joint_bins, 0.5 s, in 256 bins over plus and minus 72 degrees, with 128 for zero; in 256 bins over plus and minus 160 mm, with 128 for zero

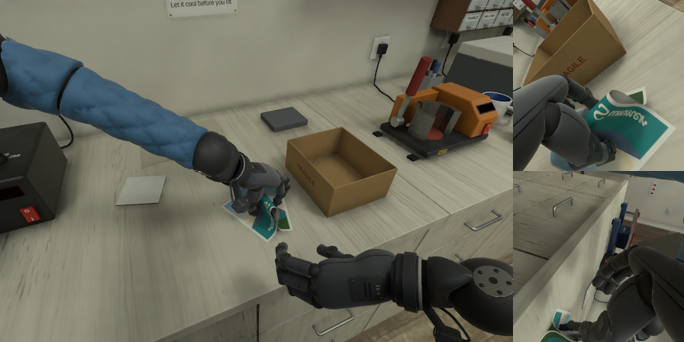R joints 105 35 -119 127 -20 -7 31, 406 48 80, 62 63 -47, -71 70 0, 50, tips 16 13 123, 27 80 124, 6 80 124, -16 81 121. L joints -59 139 45 115 49 -34 63, 544 173 17, 9 8 -99, -83 56 -3, 55, tips 20 -25 123, 26 -74 125, 6 -121 122, -19 -118 117. Torso joints 304. Camera 157 32 457, 72 29 -63, 37 -93 0

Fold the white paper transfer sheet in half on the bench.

128 128 128 128 128 128 128 133 128 128 128 128 128 128 128 128 128 128 128 128 128 128 128 128 128 128 128 204 130 135 128 128 124 127 128 128 128 128 128 128 128
